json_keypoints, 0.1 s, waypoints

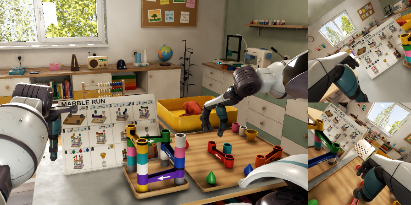R 705 -154 166, 0 0 -100, 99 10 0, 44, tips 21 26 153, 34 90 155, 9 90 155. L 807 445 205, 20 -6 -98, -94 26 -21, 119, tips 22 14 152, 30 -130 154, 6 -130 154. Camera -97 578 604, 83 -47 -29, -49 -87 1
{"right": {"points": [705.0, -154.5, 286.1, 673.6, -157.5, 166.0, 737.3, -151.0, 166.3], "thumb": [21.1, 25.6, 153.2], "index": [34.1, 90.0, 154.7], "middle": [8.8, 90.1, 154.9]}, "left": {"points": [783.2, 452.1, 322.7, 741.7, 463.0, 190.8, 872.8, 427.1, 219.8], "thumb": [21.5, 13.6, 151.9], "index": [29.9, -129.6, 153.6], "middle": [5.8, -130.1, 154.5]}}

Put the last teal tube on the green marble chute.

{"right": {"points": [740.1, -272.2, 220.1, 707.9, -272.2, 100.1, 772.3, -271.8, 100.1], "thumb": [21.2, 25.7, 153.2], "index": [34.1, 90.1, 154.7], "middle": [8.8, 90.0, 154.9]}, "left": {"points": [784.4, 451.2, 322.8, 741.4, 462.0, 191.4, 873.2, 427.7, 219.0]}}
